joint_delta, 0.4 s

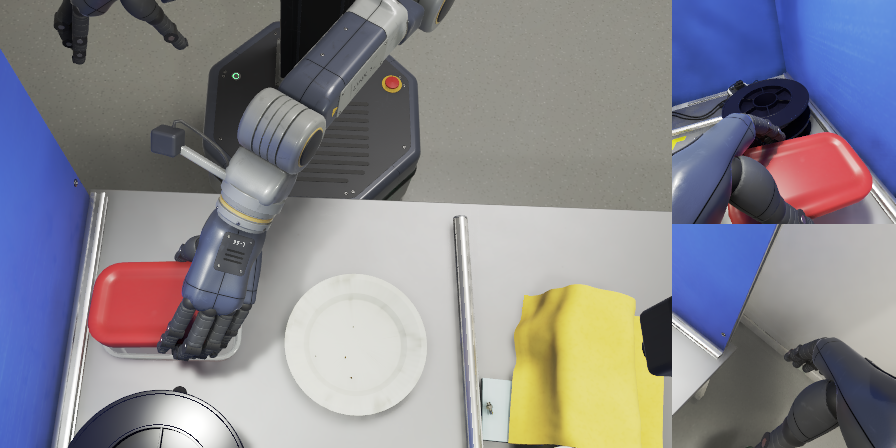R joints -66 34 60 126 -71 -112 45, 353 -242 189, 7 9 -99, 13 -99 -8, 96, tips 15 -12 123, 21 106 124, 4 106 125, -13 107 122, -28 104 102. L joints -33 47 0 51 -3 -47 40, 636 -170 113, 9 -47 -88, -99 1 -11, 94, tips 15 9 124, 21 -99 125, 4 -100 125, -13 -100 122, -28 -101 104. Torso joints 563. Camera 848 -49 877, -38 7 -92, -1 100 8

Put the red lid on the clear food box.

L505501501454500548498483t500492502i499505500m500505500r501502500l500498499
